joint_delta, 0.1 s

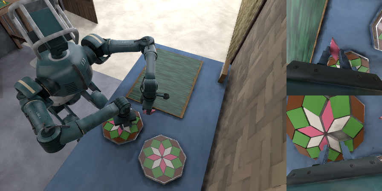R joints 101 18 -99 92 -80 84 -69, 453 -24 49, 0 0 -100, 61 79 0, 36. L joints 102 29 -97 86 -80 89 77, 506 119 77, 0 0 -100, 34 -94 0, 28. Torso joints 254. Base. Camera 777 -320 902, -35 49 -80, 82 57 0

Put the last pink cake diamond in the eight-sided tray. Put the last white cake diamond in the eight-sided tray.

R513542506540507511499500 L500479505514501498510494 B500500500
